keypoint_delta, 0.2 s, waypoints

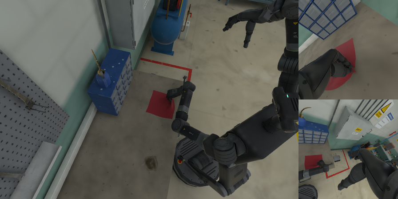R 385 451 557, 0 100 0, -51 0 86, 96, tips 15 -12 123, 21 106 124, 4 106 125, -13 107 122, -28 104 102. L 223 1153 651, 0 100 1, 100 0 -4, 0, tips 14 -40 125, 22 -51 126, 5 -51 126, -13 -47 121, -28 -49 109. Camera 1169, 3 88 48, 100 -4 0

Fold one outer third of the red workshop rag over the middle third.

R499500500501500500501499500 L496491484508497522508499522t503476490i498512495m500505497r500499500l500500500
